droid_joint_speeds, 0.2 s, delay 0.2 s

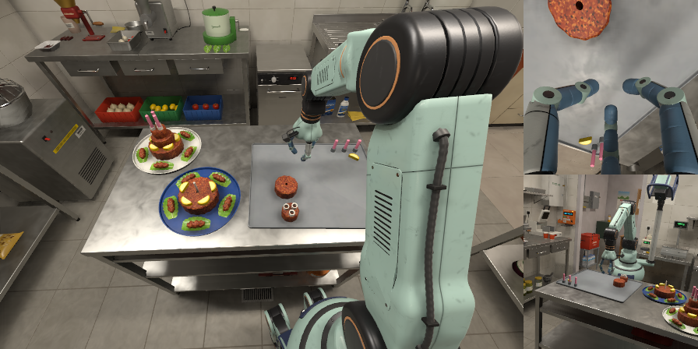R joints 15 23 95 3 54 -2, 484 -126 972, 0 1 -100, 97 -25 0, 34, tips 0 -25 146, 22 13 147, -22 13 147. Torso joints 255. Base. Head -20 52. Camera 45 185 1497, 59 -21 -78, -34 -94 0

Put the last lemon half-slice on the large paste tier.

[0.42, 0.24, -0.27, 0.06, 0.05, -0.68, 0.76, 0.000, 0.000, 0.000, 0.000, 0.000, 0.000, 0.000, 0.000, 0.000, 0.000, 0.000, 0.000, 0.00, 0.00, 0.00]
